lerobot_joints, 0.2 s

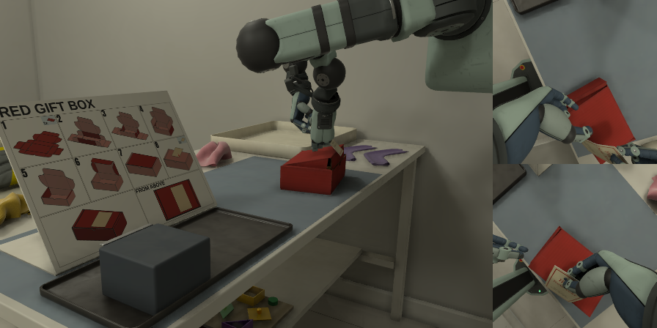R joints 105 -5 38 61 44 -59 -25, 461 -26 935, -84 -2 -54, 53 22 -82, 0, tips 13 33 104, 20 42 105, 5 42 105, -8 36 48. L joints 71 43 97 132 71 30 122, 403 66 927, 60 -67 -44, 30 -31 90, 23, tips 12 -15 104, 12 -64 105, 5 -37 62, -8 -34 55. Torso joints 785. Base. Camera -220 1002 1123, 66 -72 -23, -74 -67 1
{"right_j1.pos": 105.3, "right_j2.pos": -4.8, "right_j3.pos": 37.9, "right_j4.pos": 61.3, "right_j5.pos": 44.2, "right_j6.pos": -58.8, "right_j7.pos": -24.5, "right_grip.pos": 0, "right_thumb_x.pos": 13.0, "right_thumb_y.pos": 32.9, "right_thumb_z.pos": 104.3, "right_index_x.pos": 20.3, "right_index_y.pos": 42.0, "right_index_z.pos": 105.4, "right_middle_x.pos": 4.5, "right_middle_y.pos": 42.2, "right_middle_z.pos": 105.3, "right_ring_x.pos": -8.4, "right_ring_y.pos": 35.9, "right_ring_z.pos": 48.1, "left_j1.pos": 71.1, "left_j2.pos": 43.0, "left_j3.pos": 97.2, "left_j4.pos": 132.3, "left_j5.pos": 71.1, "left_j6.pos": 30.1, "left_j7.pos": 122.0, "left_grip.pos": 29, "left_thumb_x.pos": 12.4, "left_thumb_y.pos": -14.6, "left_thumb_z.pos": 104.5, "left_index_x.pos": 12.5, "left_index_y.pos": -63.8, "left_index_z.pos": 105.2, "left_middle_x.pos": 4.8, "left_middle_y.pos": -36.7, "left_middle_z.pos": 62.0, "left_ring_x.pos": -8.1, "left_ring_y.pos": -34.0, "left_ring_z.pos": 55.2, "t1.pos": 785.2, "forward.pos": 0.0, "left.pos": 0.0, "turn_left.pos": 0.0}

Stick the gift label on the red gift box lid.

{"right_j1.pos": 105.2, "right_j2.pos": -4.8, "right_j3.pos": 38.2, "right_j4.pos": 61.5, "right_j5.pos": 44.2, "right_j6.pos": -58.4, "right_j7.pos": -24.4, "right_grip.pos": 0, "right_thumb_x.pos": 13.9, "right_thumb_y.pos": 39.8, "right_thumb_z.pos": 101.9, "right_index_x.pos": 19.1, "right_index_y.pos": 38.7, "right_index_z.pos": 103.6, "right_middle_x.pos": 5.0, "right_middle_y.pos": 39.1, "right_middle_z.pos": 103.6, "right_ring_x.pos": -8.4, "right_ring_y.pos": 35.9, "right_ring_z.pos": 48.0, "left_j1.pos": 81.6, "left_j2.pos": 26.2, "left_j3.pos": 88.1, "left_j4.pos": 122.0, "left_j5.pos": 79.4, "left_j6.pos": 19.4, "left_j7.pos": 136.1, "left_grip.pos": 12, "left_thumb_x.pos": 12.4, "left_thumb_y.pos": -24.6, "left_thumb_z.pos": 104.5, "left_index_x.pos": 12.5, "left_index_y.pos": -52.9, "left_index_z.pos": 105.2, "left_middle_x.pos": 4.8, "left_middle_y.pos": -36.7, "left_middle_z.pos": 61.5, "left_ring_x.pos": -8.1, "left_ring_y.pos": -34.2, "left_ring_z.pos": 54.6, "t1.pos": 786.4, "forward.pos": 0.1, "left.pos": -0.1, "turn_left.pos": 0.0}
